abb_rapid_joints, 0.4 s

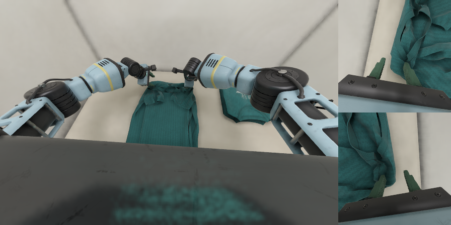R joints 100 7 -108 53 -113 51 -29, 695 -74 865, 50 0 -86, 86 0 50, 50. L joints 87 25 -81 60 74 -44 -61, 695 150 865, 47 -34 -81, -87 0 -50, 50. Torso joints 469. Base. Camera 141 5 1373, 53 4 -85, 7 -100 0
T_ROB_R: MoveAbsJ [99.9,6.5,-108.4,52.5,-113.0,51.4,-29.1], vmax, fine, tool0;
T_ROB_R: g_MoveTo 49.6;
T_ROB_L: MoveAbsJ [86.8,25.4,-81.2,60.2,74.0,-44.4,-60.8], vmax, fine, tool0;
T_ROB_L: g_MoveTo 49.9;
Set_torso [468.8];
Set_base [0.0,0.0,0.0];

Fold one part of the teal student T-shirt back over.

T_ROB_R: MoveAbsJ [106.2,14.7,-110.3,66.8,-112.6,54.0,-24.4], vmax, fine, tool0;
T_ROB_L: MoveAbsJ [89.6,32.5,-81.3,71.4,70.9,-49.4,-54.3], vmax, fine, tool0;
Set_base [0.0,-0.1,0.0];
